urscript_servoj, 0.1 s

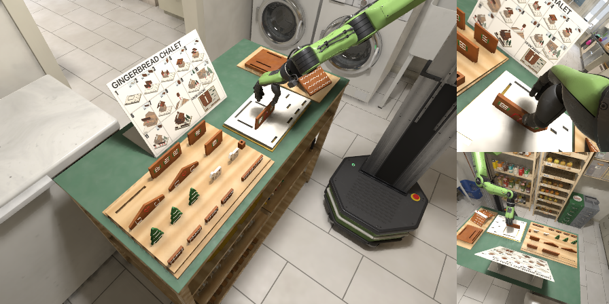R joints 15 37 78 -85 76, 481 -530 118, 2 0 -100, 13 -99 1, 40, tips 15 20 124, 21 74 126, 4 74 125, -13 75 122. Torso joints 872. Base. Camera 1202 -129 836, -48 -39 -78, -62 78 -1
servoj([0.2629, 0.6474, 1.3582, -1.4754, 1.3189])
rq_move(150)
set_thumb([0.015, 0.020, 0.124])
set_index([0.021, 0.074, 0.126])
set_middle([0.004, 0.074, 0.125])
set_ring([-0.013, 0.075, 0.122])
set_torso([0.872])
set_base([0.000, 0.000, 0.0000])

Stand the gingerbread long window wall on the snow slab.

servoj([0.2627, 0.6432, 1.3428, -1.4590, 1.3193])
set_torso([0.899])
